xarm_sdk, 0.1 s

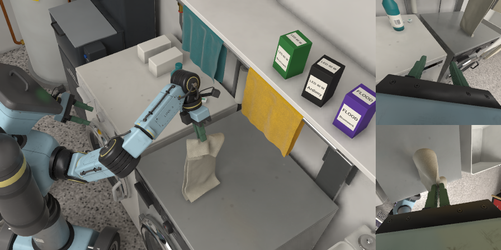R 126 -645 334, -22 -34 -91, -63 -66 40, 7. L 270 -170 148, 17 -88 -45, -99 -15 -7, 58. Camera -727 -746 1422, 63 11 -77, 21 -98 3
right.set_servo_cartesian([126.4, -645.2, 334.4, 156.3, -3.8, -41.9])
right.set_gripper_position(52)
left.set_servo_cartesian([270.0, -170.1, 147.7, -171.2, -63.1, -89.1])
left.set_gripper_position(450)

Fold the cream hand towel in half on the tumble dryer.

right.set_servo_cartesian([127.5, -643.2, 333.3, 147.7, -4.4, -40.7])
right.set_gripper_position(45)
left.set_servo_cartesian([269.9, -170.0, 147.3, -171.2, -63.1, -89.1])
